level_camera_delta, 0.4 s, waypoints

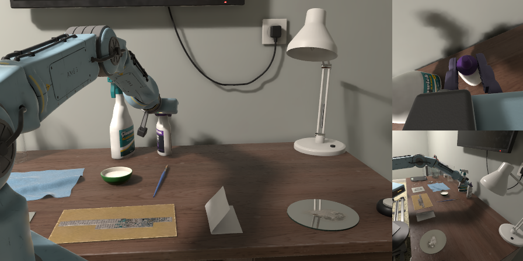R -126 259 1271, 16 50 85, 98 0 -19, 29. Camera 399, 0 24 97, 100 2 0

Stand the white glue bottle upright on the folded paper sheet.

R501500500500500500490
